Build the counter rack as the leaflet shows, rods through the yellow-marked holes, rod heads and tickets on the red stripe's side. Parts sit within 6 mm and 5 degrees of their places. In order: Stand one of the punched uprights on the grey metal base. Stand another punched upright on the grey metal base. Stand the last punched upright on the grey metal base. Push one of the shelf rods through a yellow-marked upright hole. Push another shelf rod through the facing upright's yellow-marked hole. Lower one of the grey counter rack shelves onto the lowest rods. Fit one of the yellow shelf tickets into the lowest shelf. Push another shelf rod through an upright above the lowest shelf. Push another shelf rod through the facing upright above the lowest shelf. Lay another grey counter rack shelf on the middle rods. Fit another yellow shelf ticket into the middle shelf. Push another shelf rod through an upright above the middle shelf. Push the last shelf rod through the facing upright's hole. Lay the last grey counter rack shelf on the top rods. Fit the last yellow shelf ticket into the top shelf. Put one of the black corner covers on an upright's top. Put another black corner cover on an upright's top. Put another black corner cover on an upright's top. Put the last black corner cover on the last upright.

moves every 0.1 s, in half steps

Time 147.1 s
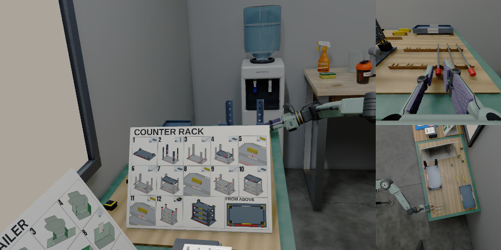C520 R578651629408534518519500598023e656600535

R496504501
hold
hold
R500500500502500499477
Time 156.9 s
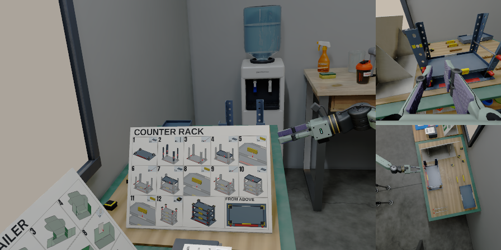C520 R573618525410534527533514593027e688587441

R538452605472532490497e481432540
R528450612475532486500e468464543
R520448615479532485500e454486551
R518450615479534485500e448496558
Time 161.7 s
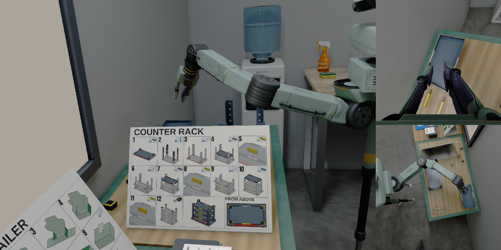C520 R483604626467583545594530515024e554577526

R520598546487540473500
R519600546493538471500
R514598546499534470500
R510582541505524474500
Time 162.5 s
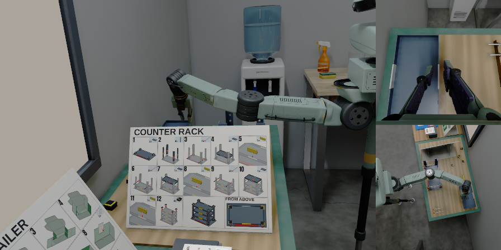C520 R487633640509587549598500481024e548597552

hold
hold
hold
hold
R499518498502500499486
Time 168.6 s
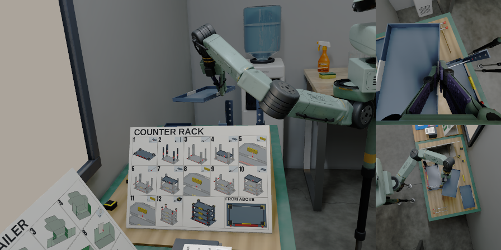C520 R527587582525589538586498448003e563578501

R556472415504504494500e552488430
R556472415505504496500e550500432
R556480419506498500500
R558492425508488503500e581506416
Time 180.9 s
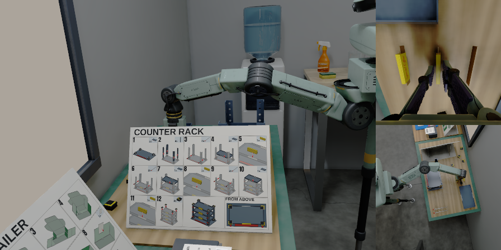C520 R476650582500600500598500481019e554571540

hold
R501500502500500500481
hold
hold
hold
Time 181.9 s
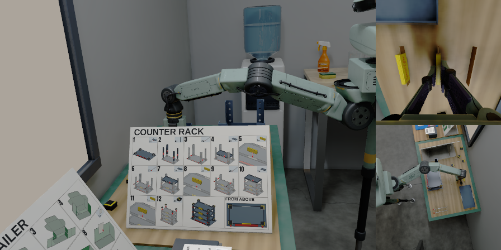C520 R476650583500600500598500481008e554571540

R507450497e504494477
R525438488500498500500e512482454
R547434477e524472430
R568436466501498502500e536468406
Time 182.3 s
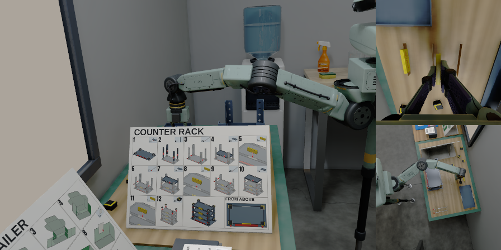C520 R480639581499600500598501482008e557567530

R585436459503498503500e543474388
R596434455503496503500e547488382
R597438457503496501500e543508392
R597440457e540526400
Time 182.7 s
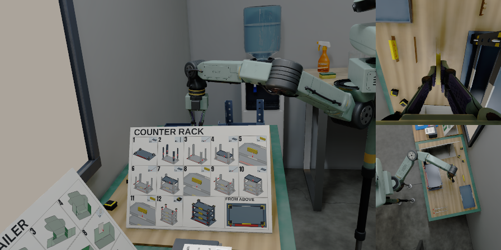C520 R501623571495600502599506484008e568564506

R598440454500498500500e536542406
R600444453501498502500e537546414
R604452452500498504500e552520425
R606468453499500503500e566500433
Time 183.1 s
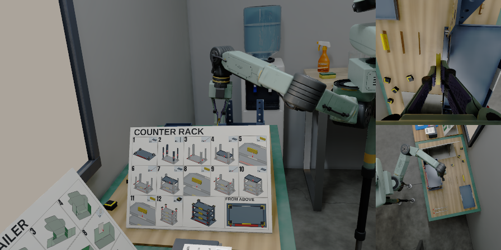C520 R520612563491600503598509485008e578570487

R611482453497504503500
R609504454499504503500
R606520458500504500500
R595528462499504498500
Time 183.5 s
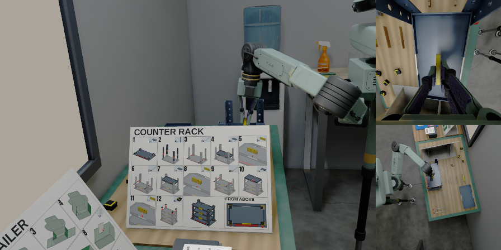C520 R546610552486599502597514483008e595572472

R580528468499504498500
R554522478501502497500e546514471
R532514487e535498486
Re517492495
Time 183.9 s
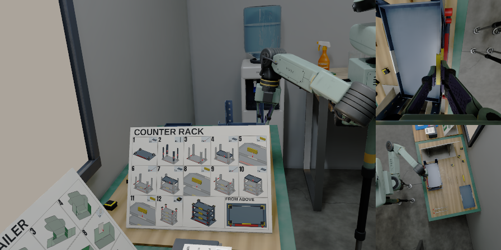C520 R558615547486599502597515482008e606575466

R504502500
hold
hold
hold
R500502500
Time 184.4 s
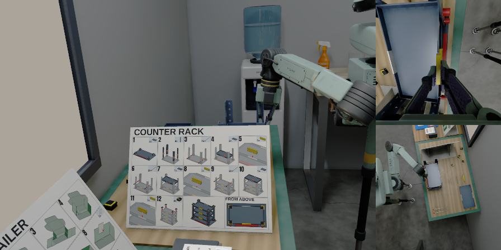C520 R559615547486599502597514482008e606574466

R502506499500502500500
R504510499
R501510497
R497508499
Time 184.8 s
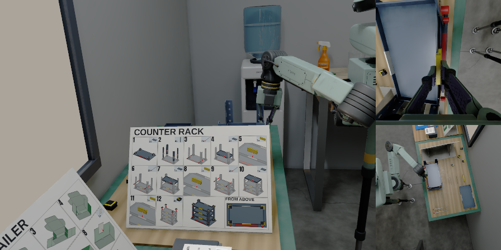C520 R560617546487599502597514481008e606575465

R496504501
R494502502499500496500
R492500501497500488500
R490500502497500482500
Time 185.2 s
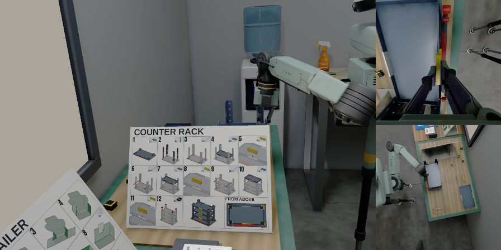C520 R558617547493600501598508481008e604575467

R493504503498500484500
R494506500498500490500
R497508499498500494500
R500510500
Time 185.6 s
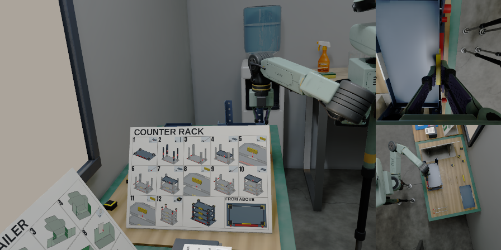C520 R557619547500600500598500481008e600574469

R503510501
R504510500
hold
R500500500
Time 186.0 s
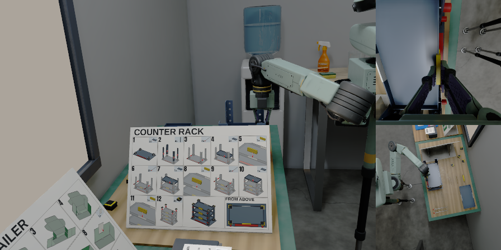C520 R558620547500600500598500481008e600574469

hold
hold
hold
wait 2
R500500500500500500514
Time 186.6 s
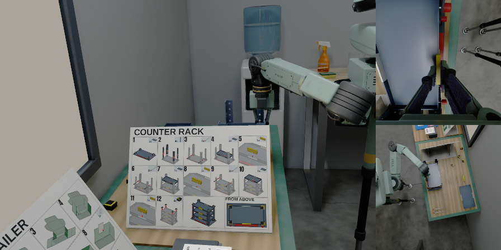C520 R558620547500600500598500481008e600574469

R500500500500500500510
hold
hold
hold
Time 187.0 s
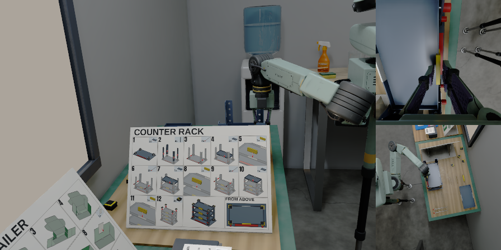C520 R558620547500600500598500481019e600574469

R500482500
R500460500
R500448500
R500444500500500500506
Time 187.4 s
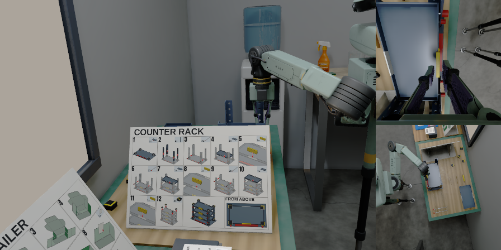C520 R558613547500600500598500481019e600571470

R500456500
R500468500
R500482500
hold
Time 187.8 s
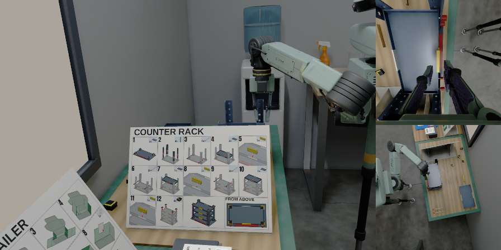C520 R558605547500600500598500481025e600569471

hold
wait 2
B499500500
B493501500
B485502500
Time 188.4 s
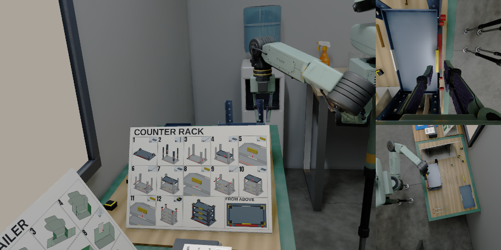C520 R559606546500600500598500481025e601569471

B475503500
B466503500
R502498499 B458504500
B451505500
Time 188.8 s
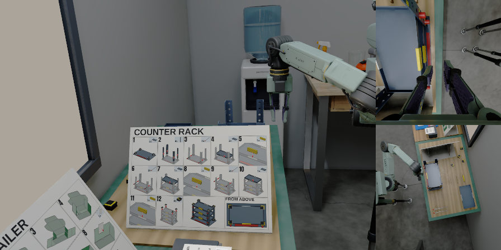C520 R575605542500600500598500481025e615568467

B445506500
B442506500
B438507500
B433507501
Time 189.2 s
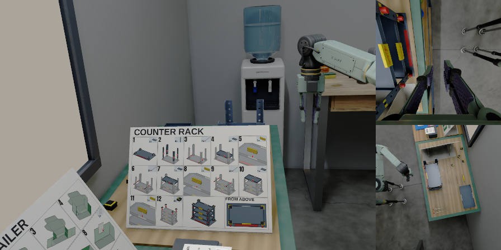C520 R600606534500600500598500481025e639569459

B431507501
B432507500
B434508500
B436507500
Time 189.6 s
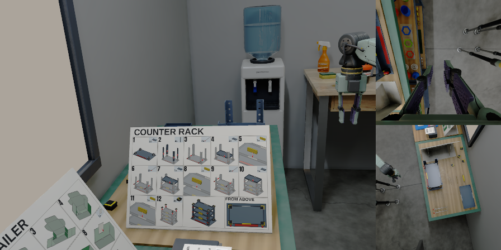C520 R629605525500600500598500481025e668569450

B438507500
B444506500
B448505500
B456505500
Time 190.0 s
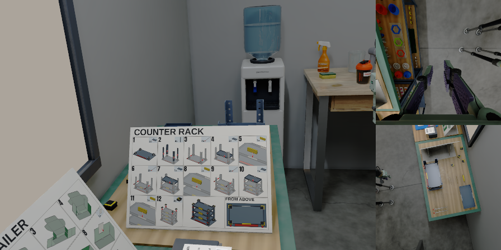C520 R653605517500600500598500481025e693569443

B463504500
B470503500
B479502500
B488501500
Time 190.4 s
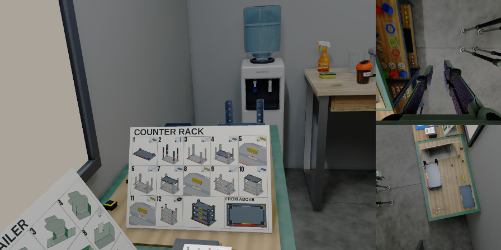C520 R664605514500600500598500481025e706569439

hold
hold
hold
hold
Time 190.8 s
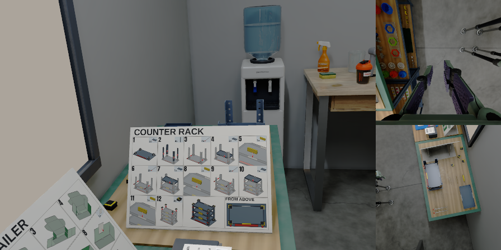C520 R664605514500600500598500481025e707569439

hold
R477514539511482506500
R452528580522466513500
R441534601528458517500e444524520
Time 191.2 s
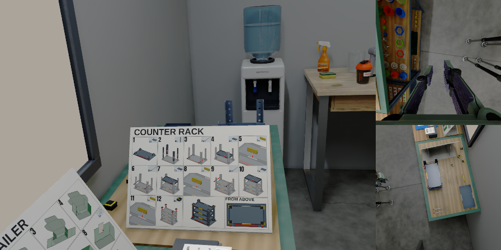C520 R657609525493599509600507498025e704568441

R439532606531454518500e427548523
R436534610532452520500e429544528
R435534612532452522500e443520536
R435532612533452523500e453498543
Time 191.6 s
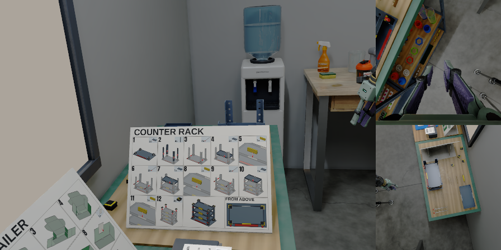C520 R643617549473593525592517536025e689575447

R434532609531454524500e438516551
R433530607530456527500e432520562
R434530609529456529500e436504577
R435528608528454532500e436498593
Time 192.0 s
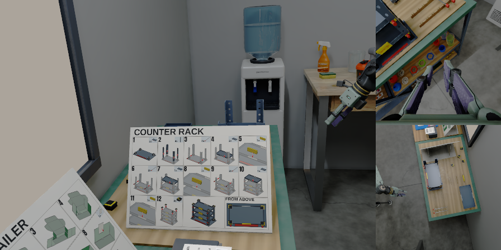C520 R629624572447579529570522568025e675576462

R435528608530454531500
R435528606529458529500
R435528606527462530500
R432530609526468528500
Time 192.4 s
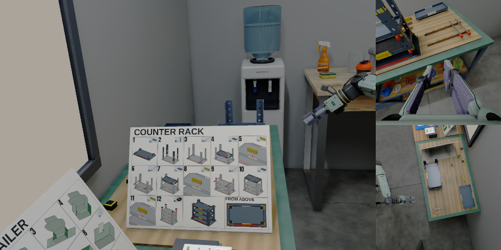C520 R614630595424560523542518589025e661580488

R432532605522476523500e466538624
R431532603521482520500e478536617
R433528602519486520500
R431532603519488520500
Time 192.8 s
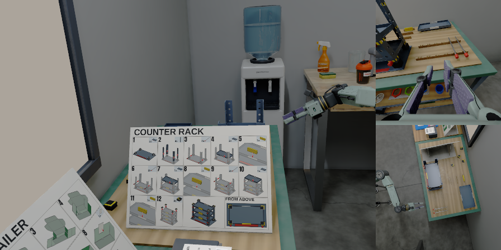C520 R599637617413545520527510596025e655589514

R431534601519490520500
R438532592517492517500e513540607
R451526576514494514500e522510597
R468514549511496511500e519502568
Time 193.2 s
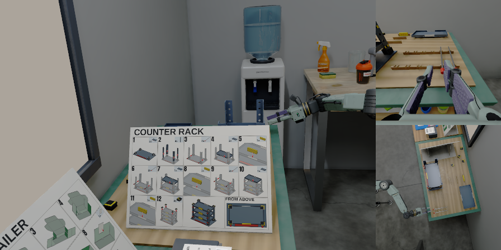C520 R586643636407533518520502598025e657598537

R483508526507498506500e512500540
R492504512e506498515
R498500505501500502500
hold
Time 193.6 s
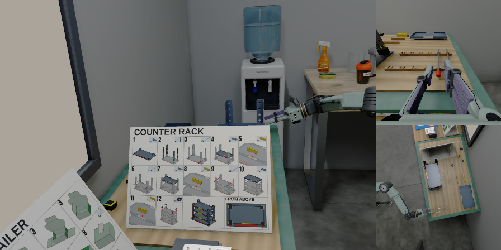C520 R585644638407531518519500598025e659598542

hold
R499500498
hold
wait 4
R496500501
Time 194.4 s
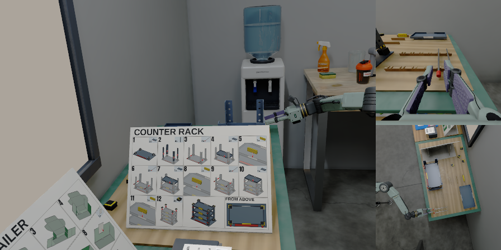C520 R585644638407531518519500598025e659598542

hold
hold
hold
R492512501500500500503
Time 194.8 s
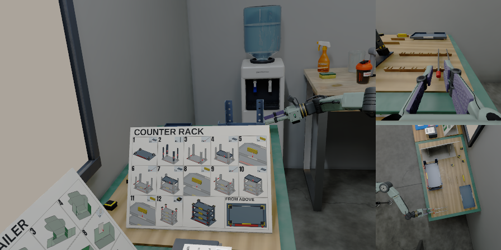C520 R584644638407531518519500598025e659598542

R484524502
R482530503
R484526504500500500495
R489520504
